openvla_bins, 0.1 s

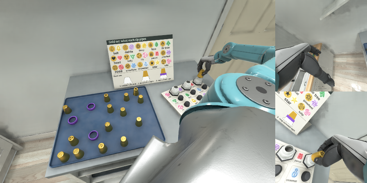R 401 -122 776, 0 70 72, -19 -70 68, 23, tips 16 28 124, 21 65 126, 4 66 125. L -506 -37 2, 0 70 72, 79 44 -43, 96, tips 15 12 123, 21 -106 124, 4 -106 125. Base. Head -52 46. Camera 1402, 0 -69 -72

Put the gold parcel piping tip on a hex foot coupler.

128 130 130 128 128 128 22 128 128 128 128 128 128 128 128 128 128 128 128 128 128 128 255 128 128 128 128 128 128 128 128 128 128 128 128 128 128
